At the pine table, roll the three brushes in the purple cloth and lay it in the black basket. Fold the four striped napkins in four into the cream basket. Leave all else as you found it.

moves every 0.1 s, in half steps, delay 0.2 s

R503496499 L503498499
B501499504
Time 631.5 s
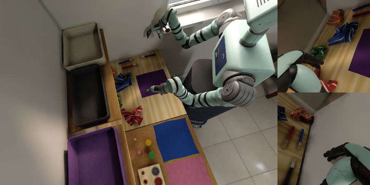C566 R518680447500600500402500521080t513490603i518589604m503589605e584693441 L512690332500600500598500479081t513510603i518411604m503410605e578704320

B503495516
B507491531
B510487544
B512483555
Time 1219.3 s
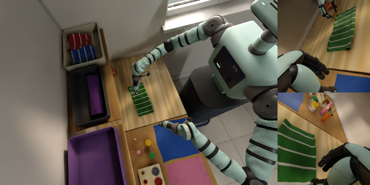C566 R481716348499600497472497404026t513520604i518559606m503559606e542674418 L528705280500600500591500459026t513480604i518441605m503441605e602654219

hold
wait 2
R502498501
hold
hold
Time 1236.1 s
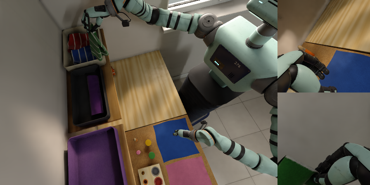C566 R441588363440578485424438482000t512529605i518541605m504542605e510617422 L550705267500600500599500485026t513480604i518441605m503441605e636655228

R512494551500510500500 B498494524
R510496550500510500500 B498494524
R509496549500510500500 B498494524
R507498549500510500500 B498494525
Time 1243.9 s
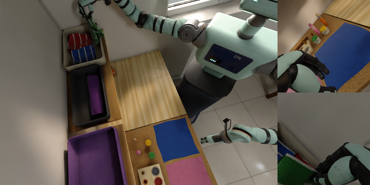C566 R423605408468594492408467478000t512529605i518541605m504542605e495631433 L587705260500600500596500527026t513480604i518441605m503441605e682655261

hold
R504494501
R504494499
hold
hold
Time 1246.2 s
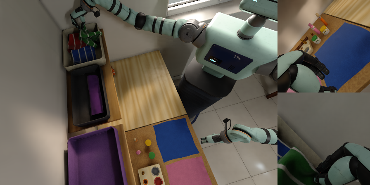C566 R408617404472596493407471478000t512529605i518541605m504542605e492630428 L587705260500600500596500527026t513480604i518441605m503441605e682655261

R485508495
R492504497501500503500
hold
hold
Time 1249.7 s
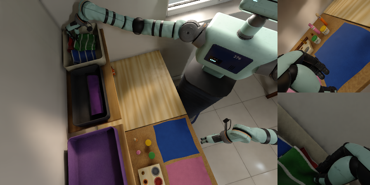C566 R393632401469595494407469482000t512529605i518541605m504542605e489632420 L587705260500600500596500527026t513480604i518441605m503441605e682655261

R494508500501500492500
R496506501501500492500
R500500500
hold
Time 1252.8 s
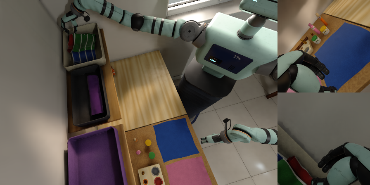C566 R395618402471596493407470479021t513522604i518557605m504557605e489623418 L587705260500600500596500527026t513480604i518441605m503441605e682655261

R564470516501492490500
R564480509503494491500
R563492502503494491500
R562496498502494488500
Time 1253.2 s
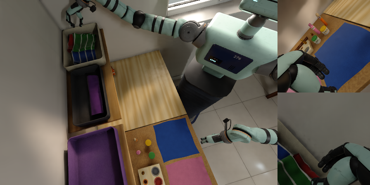C566 R408611405477597493407476473022t513522604i518557605m504557605e491623424 L587705260500600500596500527026t513480604i518441605m503441605e682655261

R560496497501496490500
R539496498502498494500
R515498501
hold
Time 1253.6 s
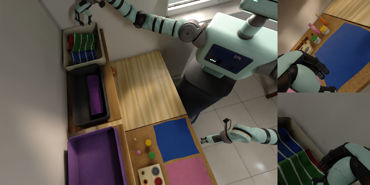C566 R421610405483598494406482470022t513522604i518557605m504557605e492627428 L587705260500600500596500527026t513480604i518441605m503441605e682655261

hold
hold
hold
R525498477498498499500t500497500i500503500m500503500e497512495
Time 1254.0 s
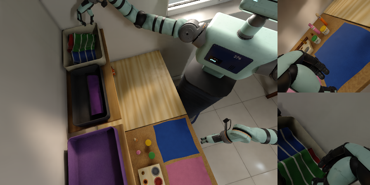C566 R422611405484599495406483469022t513522604i518557605m504557605e493627429 L587705260500600500596500527026t513480604i518441605m503441605e682655261

R543502453499496502500
R550502447499494504500t500497500
R550502445
R550502447497496501500
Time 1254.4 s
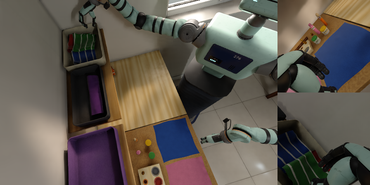C566 R427611400484598495407483468025t513521604i518559605m504559605e493630429 L587705260500600500596500527026t513480604i518441605m503441605e682655261

R550502447497494501500
R553510450499494502500e504512506
R556520453e504516506
R557524456498496499500
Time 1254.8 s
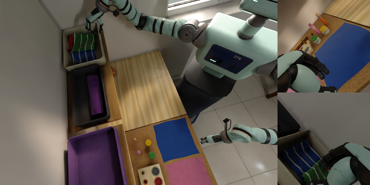C566 R437612388481598493408480465028t513519604i518560605m504560605e494633431 L587705260500600500596500527026t513480604i518441605m503441605e682655261

R558524454
R557522456498496499500
R557526458e504508506
R551544460498498499500
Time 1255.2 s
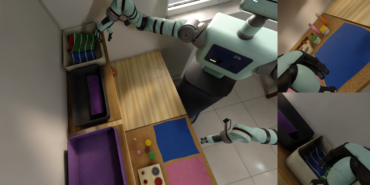C566 R448618378481598492409479463028t513519604i518560605m504560605e495636433 L587705260500600500596500527026t513480604i518441605m503441605e682655261

R544564464
R543574468
R539574471e511550498
R525582481501500498500e517566493
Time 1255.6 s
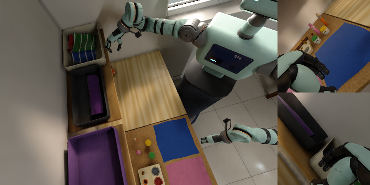C566 R459628369480598492410478462028t513519604i518560605m504560605e497640435 L587705260500600500596500527026t513480604i518441605m503441605e682654261

R511590491501502496500e525578494
R506594496501504496500e532582492
R504596495501504496500e539580490
R502594494501504498500e543574491
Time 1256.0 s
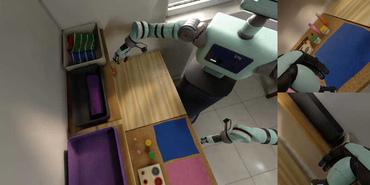C566 R464647364481598492409480463028t513519604i518560605m504560605e501654434 L587705260500600500596500527026t513480604i518441605m503441605e682654261

R501590496501506498500e544564494
R489576502501506496500
R473560512502506494500
R467554516502508494500
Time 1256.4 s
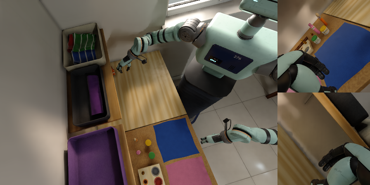C566 R465669363483598493408482466028t513519604i518560605m504560605e510671432 L587705260500600500596500527026t513480604i518441605m503441605e682655261

R464554518502508494500
R463552515501508496500
R464552518501508496500
R459552533501510496500
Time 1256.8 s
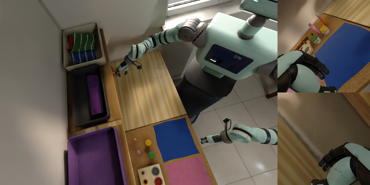C566 R458682366488599496405487471028t513519604i518560605m504560605e515676433 L587705260500600500596500527026t513480604i518441605m503441605e682655261

R454552548502514494500
R454550554500516494500
R454550556501516496500
R452552555501514496500
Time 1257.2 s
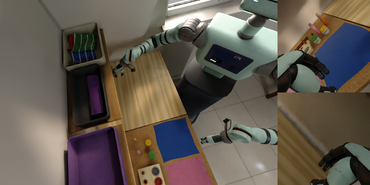C566 R448695372492600498403492479028t513519604i518560605m504560605e517677433 L587705260500600500596500527026t513480604i518441605m503441605e682655261

R454550554501514496500
R468540557501514498500
R483528562501512498500
R491524563501510498500
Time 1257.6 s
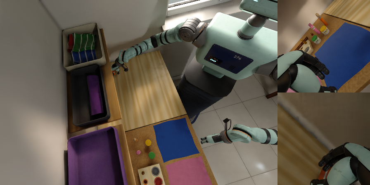C566 R438707384496600499401496489028t513519604i518560605m504560605e518677434 L587705260500600500596500527026t513480604i518441605m503441605e682655261

R492524561501508498500
R492524561501508498500
R491520556501510498500
R495512534
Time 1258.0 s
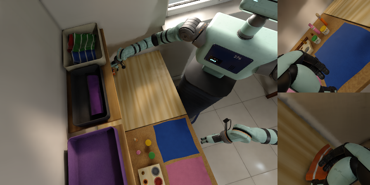C566 R434714398498600500400498497028t513519604i518560605m504560605e520677438 L587705260500600500596500527026t513480604i518441605m503441605e682655261

hold
hold
hold
hold
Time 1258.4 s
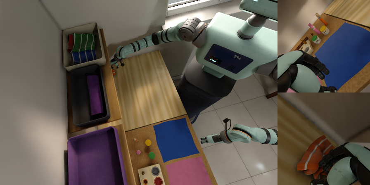C566 R433718405500600500400500501028t513519604i518560605m504560605e521676440 L587705260500600500596500527026t513480604i518441605m503441605e682655261

R496510494500494500500
R489522488500488500500
R486526485500486500500
R487526487500488500500
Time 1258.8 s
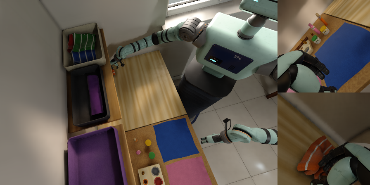C566 R432719405499600500400499500028t513519604i518560605m504560605e521676439 L587705260500600500596500527026t513480604i518441605m503441605e682655261

R492522491
R497518495499498502500
R501518498
R501516498
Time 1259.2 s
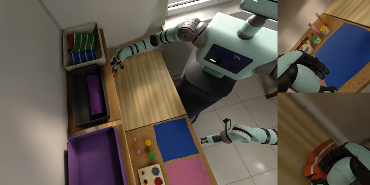C566 R429725402500600500400500491028t513519604i518560605m504560605e518677436 L587705260500600500596500527026t513480604i518441605m503441605e682655261

R501516498
R500516500
R500510500
hold
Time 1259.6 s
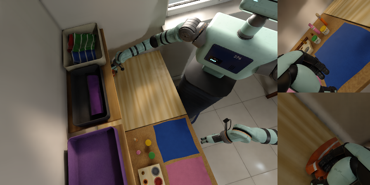C566 R429730401499600500400499491028t513519604i518560605m504560605e518678434 L587705260500600500596500527026t513480604i518441605m503441605e682655261

R502496501
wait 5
R500498500
hold
R502496501
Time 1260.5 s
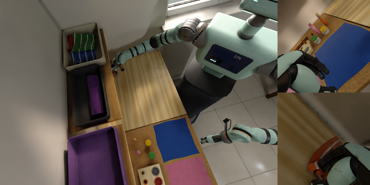C566 R429732401499600500400499491028t513519604i518560605m504560605e518678433 L587705260500600500596500527026t513480604i518441605m503441605e682655261

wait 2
Rt500505500i500496500m500495500
hold
Rt500505500i500495500m500495500
Rt500504500i500495500m500495500
